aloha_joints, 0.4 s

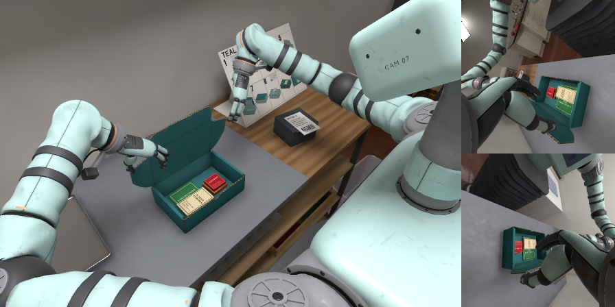R joints 64 44 -30 75 141 -123 -53, 532 -179 1068, 29 13 -95, -63 77 -8, 55, tips 12 6 104, 18 73 105, 4 73 105. L joints 75 57 -57 89 141 -86 -54, 506 134 1079, 26 -10 -96, 44 90 2, 55, tips 13 -6 105, 18 -74 106, 4 -74 105. Torso joints 303. Base. Camera 23 332 1575, 52 -51 -68, -70 -71 0
[1.302, 0.993, -0.993, 1.545, 2.467, -1.504, -0.935, 0.69, 0.013, -0.006, 0.105, 0.018, -0.074, 0.106, 0.004, -0.074, 0.105, 1.111, 0.765, -0.528, 1.312, 2.465, -2.144, -0.933, 0.68, 0.012, 0.006, 0.104, 0.018, 0.073, 0.105, 0.004, 0.073, 0.105, 0.303, 0.000, 0.000, 0.000]

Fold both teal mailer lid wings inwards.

[1.350, 0.909, -1.010, 1.385, 2.533, -1.695, -1.089, 0.69, 0.013, -0.005, 0.105, 0.018, -0.074, 0.106, 0.004, -0.074, 0.105, 1.166, 0.723, -0.566, 1.247, 2.468, -2.204, -0.980, 0.68, 0.012, 0.006, 0.104, 0.017, 0.073, 0.105, 0.004, 0.074, 0.105, 0.303, 0.000, 0.000, 0.000]
